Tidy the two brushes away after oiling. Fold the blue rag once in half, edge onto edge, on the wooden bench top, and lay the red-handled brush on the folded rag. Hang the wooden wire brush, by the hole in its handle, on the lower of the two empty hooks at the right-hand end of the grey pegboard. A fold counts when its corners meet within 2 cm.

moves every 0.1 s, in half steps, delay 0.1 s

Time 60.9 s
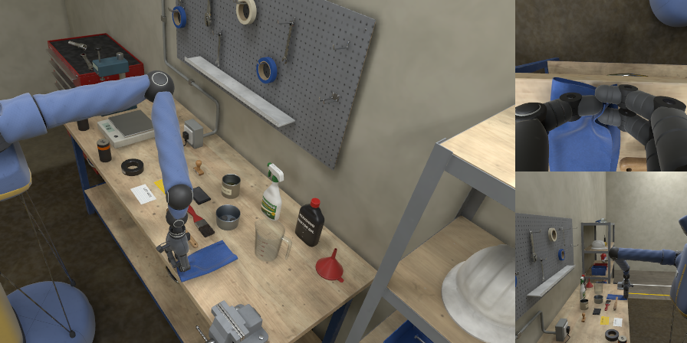C537 R455819502500600500440500580000t500490658i515502659m485506660e424671587

R499516494
R499516494
R498508496
hold
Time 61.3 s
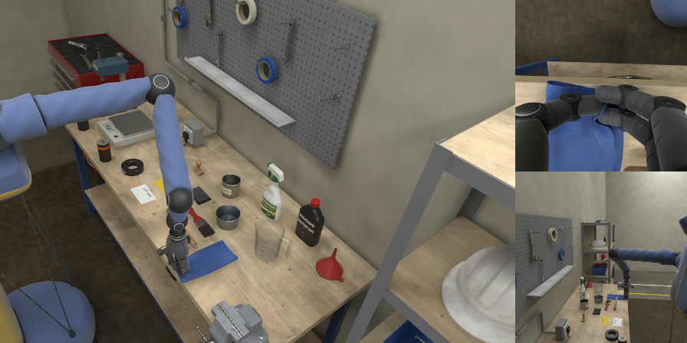C537 R456823501500600500440500580000t500490658i515502659m485506660e425673586

hold
hold
R497498500t500511493i500493495m500490494
Rt500502497i500503499m500500497
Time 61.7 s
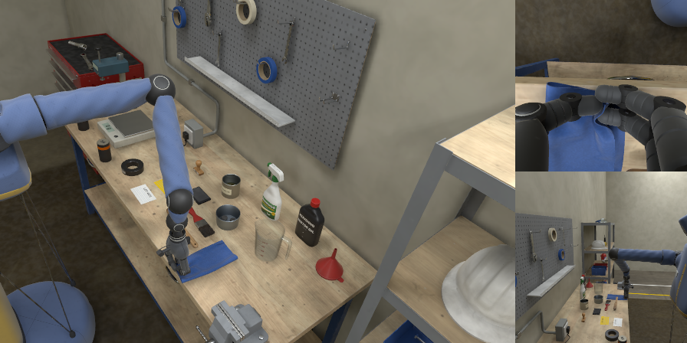C537 R456823501500600500440500580000t500490658i515502659m485506660e425674586

Rt500491500i500515501m500511499
Rt500486501i500519501m500516500
Rt500486502i500517501m500516501
Rt500493501i500509501m500508501
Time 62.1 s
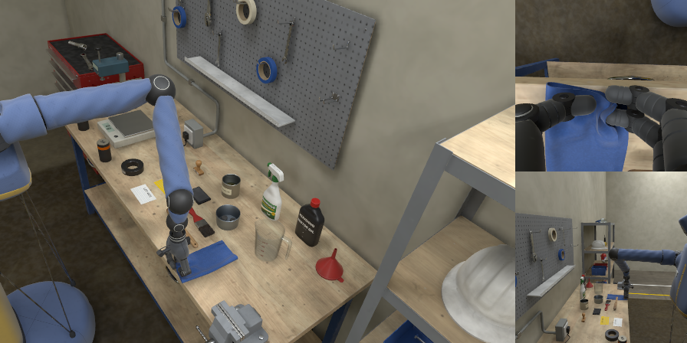C537 R456823501500600500440500580015t500480658i515517659m485518659e425674586

hold
hold
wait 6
R497490500
R497478500
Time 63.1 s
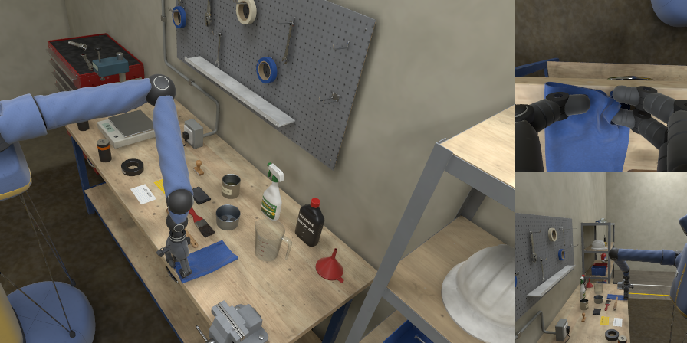C537 R456823501500600500440500580025t500475659i515523660m485523660e425673586

R500464500
R502456497
R506456495
R511462495
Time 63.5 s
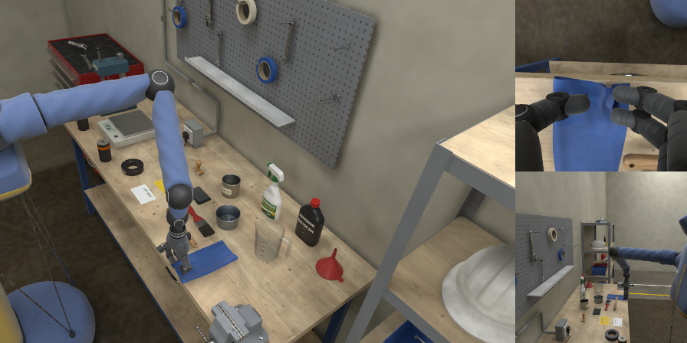C537 R456816501500600500440500580025t500475659i515523660m485523660e424669586

R510474497
R504488498
hold
hold
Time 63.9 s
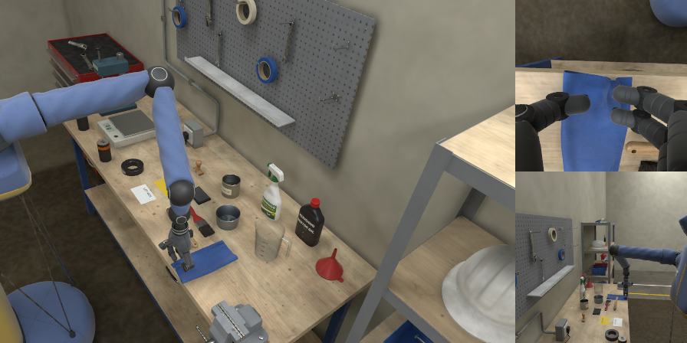C537 R458812500500600500440500580025t500475659i515523660m485523660e424666586

hold
R490498507t500495500i500506500m500506500
R485500514
R483502517
R484502516t500498500
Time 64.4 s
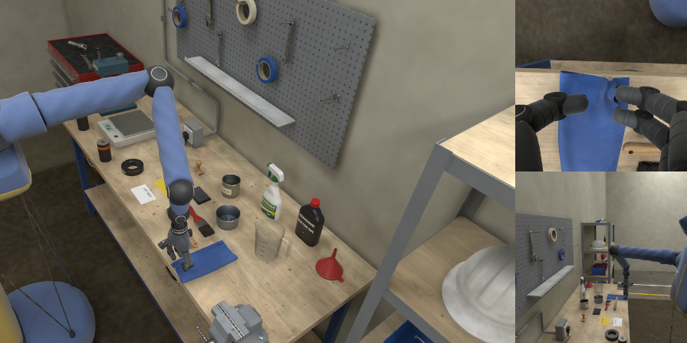C537 R457813501500600500440500580033t500472658i515527660m485527660e423666587

R490502510
hold
hold
R496496499
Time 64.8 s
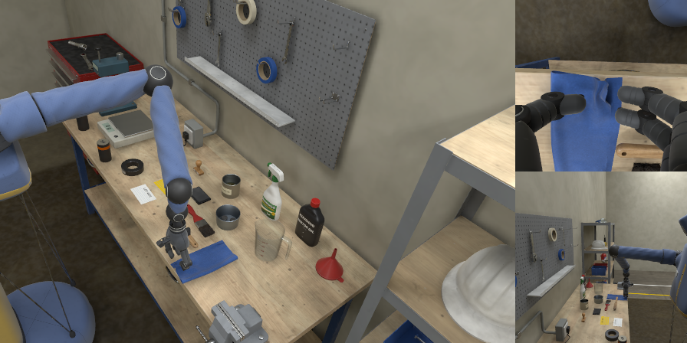C537 R456814503500600500440500580036t500470658i515529660m485529660e422666589

hold
hold
R493512503t500501500i500499500
R489526505i500498500m500498500
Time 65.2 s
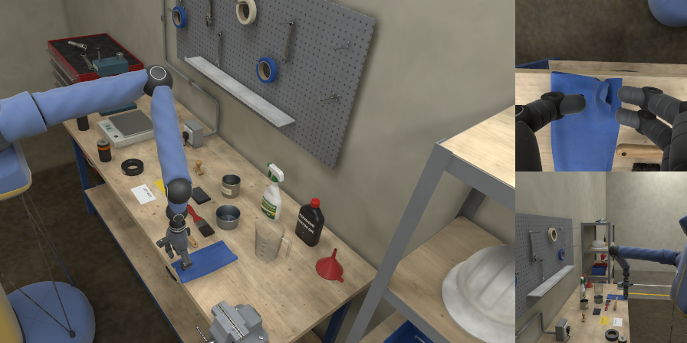C537 R455814503500600500440500580036t500470658i515529660m485529660e422666589

R488534503
R488528503501500498500i500499500
R492516501
R493504500
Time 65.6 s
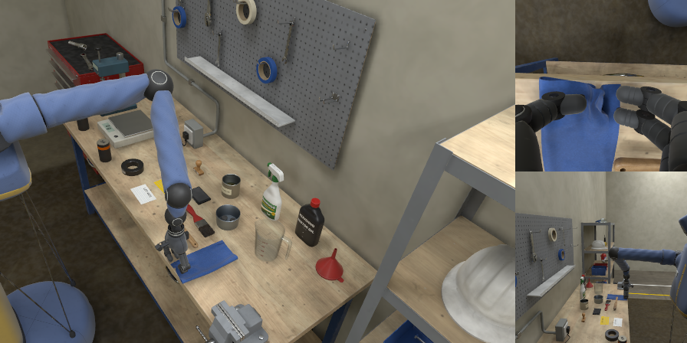C537 R454820504500600500440500580034t500471658i515527660m485527660e423671589

hold
hold
Rt500504500i500496500m500496500
Ri500495500m500495500
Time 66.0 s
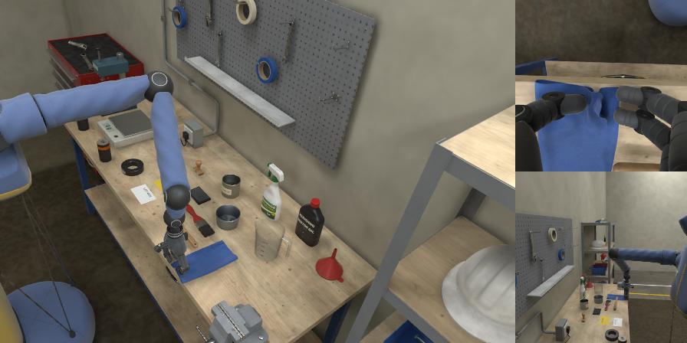C537 R453821504500600500440500580034t500471658i515527660m485527660e423672589

Rt500504500i500495500m500495500
Rt500503500i500495500m500495500
Rt500503500i500495500m500495500
Rt500503500i500495500m500495500
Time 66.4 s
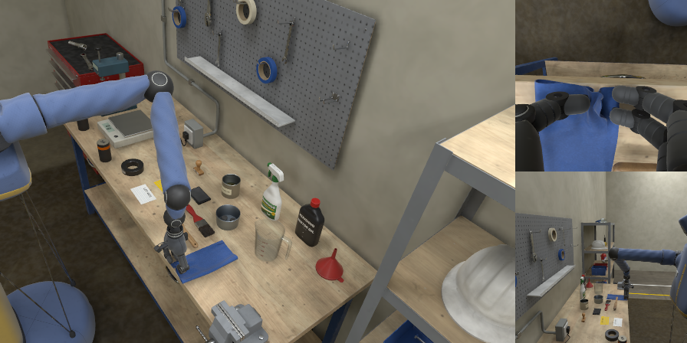C537 R453821504500600500440500580022t500476659i515521660m485520660e423672589

Rt500504500i500495500m500495500
Rt500504500i500495500m500495500
Rt500504500i500495500m500495500
Rt500504500i500495500m500495500
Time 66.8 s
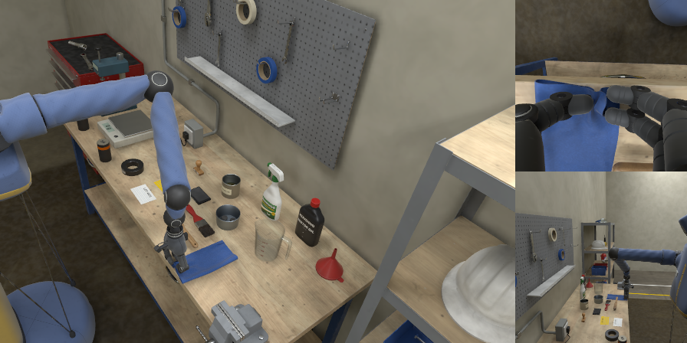C537 R453821504500600500440500580012t500480659i515515660m485514660e423672589

Rt500504500i500495500m500495500
Rt500505500i500495500m500495500
Rt500505500i500495500m500495500
Rt500505500i500495500m500495500
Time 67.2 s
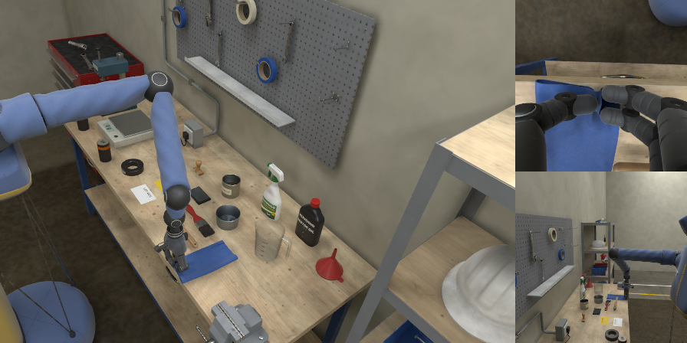C537 R453821504500600500440500580002t500485659i515509660m485509660e423672589

Rt500505500i500495500m500495500
Rt500505500
Rt500506499
Rt500504497i500496498m500496498
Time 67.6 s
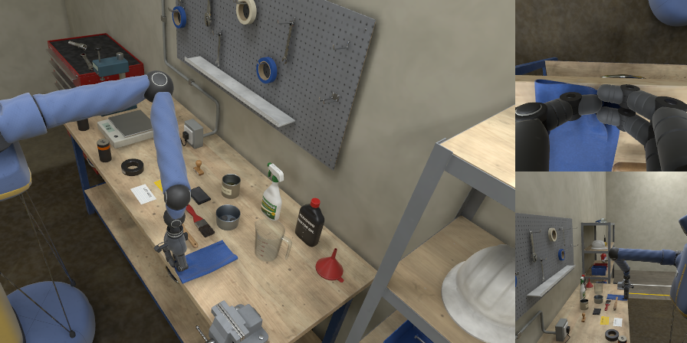C537 R453821504500600500440500580000t500490661i515505661m485506661e423672589

Rt500509493i500492495m500491495
Rt500514489i500488492m500487492
Rt500514490i500489493m500487492
Ri500493496
hold
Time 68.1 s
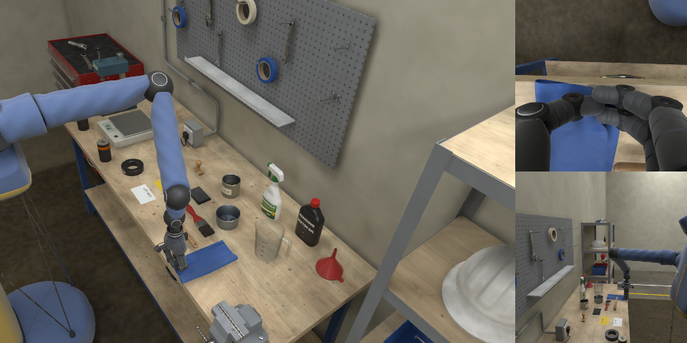C537 R453821504500600500440500580000t500492658i515499657m485505661e423672589

hold
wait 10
R500496500
R504486498
R508476496
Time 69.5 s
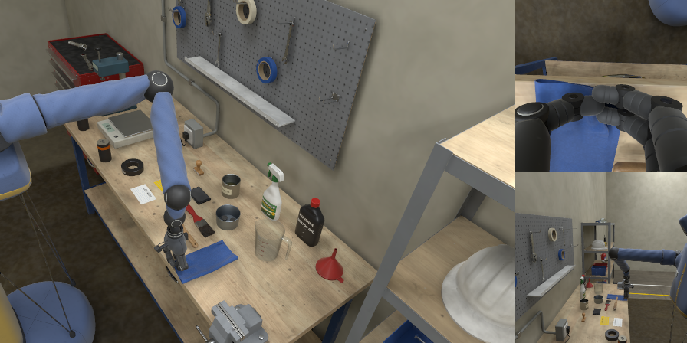C537 R454821504500600500440500580000t500492658i515499658m485505661e423672589

R509470494
R510470493
R512470494
R511472495
